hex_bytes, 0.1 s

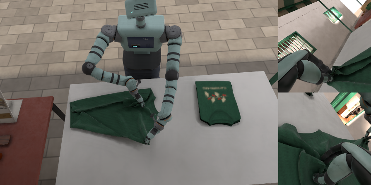R -36 1262 627, 1 100 -3, 56 -3 -83, 36, tips 13 15 104, 18 64 105, 4 64 105. L 9 1170 309, -29 87 -41, 51 50 70, 0, tips 12 -31 106, 18 -41 105, 6 -43 107. Base. Camera 1284, -3 87 50, 100 4 0

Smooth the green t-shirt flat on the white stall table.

8008008008008008008E87FF81C8008007F07FF8007EC800800800800800800800FFF800800800800800800800800800800800800
